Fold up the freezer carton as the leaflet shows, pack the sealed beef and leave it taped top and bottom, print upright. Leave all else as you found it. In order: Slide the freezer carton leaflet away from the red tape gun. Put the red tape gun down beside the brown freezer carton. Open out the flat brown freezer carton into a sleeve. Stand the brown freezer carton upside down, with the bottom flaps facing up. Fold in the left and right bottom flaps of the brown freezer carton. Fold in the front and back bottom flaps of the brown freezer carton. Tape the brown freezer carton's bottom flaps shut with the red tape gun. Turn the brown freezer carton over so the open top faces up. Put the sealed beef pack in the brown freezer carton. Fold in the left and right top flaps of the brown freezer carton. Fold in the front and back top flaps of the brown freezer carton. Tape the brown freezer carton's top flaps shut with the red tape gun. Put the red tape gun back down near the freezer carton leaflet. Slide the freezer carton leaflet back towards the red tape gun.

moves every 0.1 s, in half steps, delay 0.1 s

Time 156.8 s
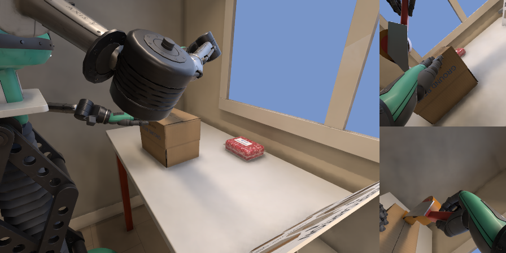C520 R487517438483575564448438559016t514532624i519564625m503563625r488555621l472560609e485509317 L448579430544588516417547469033t555396574i526354593m504344598r482352594l460375583e322535418

R505506493498500499500 Lr502505506l500503503
R521514472502500501500 Li501505506m500505506
R536520450 Lm500505506l500504504
R543522440502500501500 Li501506506m500505506
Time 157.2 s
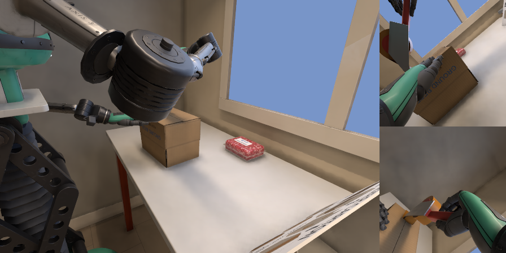C520 R489519435482574565448437558016t515532624i519565625m503563625r488555621l472560609e484510313 L448579430544588516417547469032t555396574i527354594m504345599r482353595l460376583e322535418

R545518441500500500500e496490459 Li501506506m500505506r501505506
R546512443498500499500 Li501506506m500506506l500503504
R547508444496500498500 Lm500506506l500503504
R546508441 Li501506507l500503504
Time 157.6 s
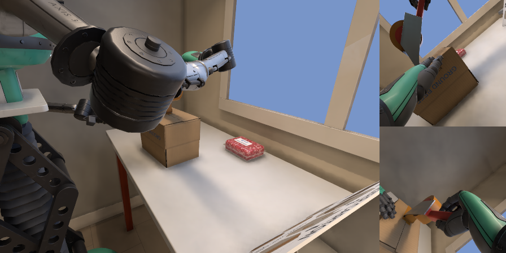C520 R497521422481572567450434556016t515533624i519565625m503563625r488555621l472560609e482509305 L448579430545588517418548469030t555396574i527356596m504346601r482354597l460377585e322535417

R547506440496500498500 Lm500505506l500503503
R546506441t497530487i501476491m502488496r500497498 Lm500506507r501504504
R546508441e502480475
R546508443496500498500e504478476 Lm500505506
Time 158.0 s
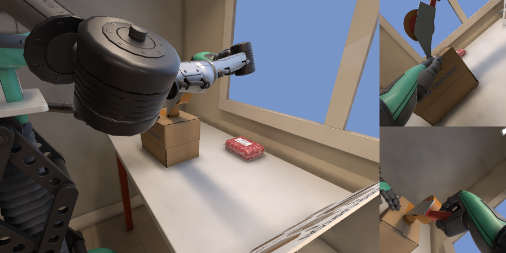C520 R506521410481571568450433555016t515533624i520565626m504564625r488555621l472560609e481507299 L448579430545588517418548469030t555396574i527357597m504347602r482355597l460378586e322535417

R545506445 Lr501504504
R539506454
R532506466498498499500 Li500505506m500504505l500502502
R519508480510498508500 Lm501504504
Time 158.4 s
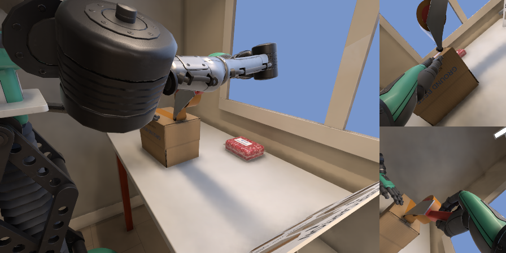C520 R514522399480570569451432555016t515533624i520565626m504564625r487555620l472560609e481505296 L448579430545588517418548469030t555396574i527357597m504346602r482355597l460378586e322535417

R510508491517498516500
R504508500523498518500 Li501504505
R506504502526498520500t501533486i500481492e481546535 Lr502504504
R504506502527498522500t504533486i500483493m500488495r501496498e475554544 Li501505505
